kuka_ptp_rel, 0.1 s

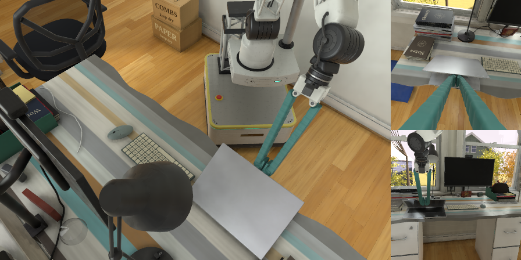R joints 0 16 106 -31 41 65, 903 -141 127, 34 -34 -88, -71 -71 0, 0. Torso joints 155. Camera 1375 -380 976, -59 2 -81, 3 100 0

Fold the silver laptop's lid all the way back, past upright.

PTP_REL {A1 0.61, A2 0.17, A3 -1.68, A4 1.01, A5 1.05, A6 -1.78}
GRIP(0.2)
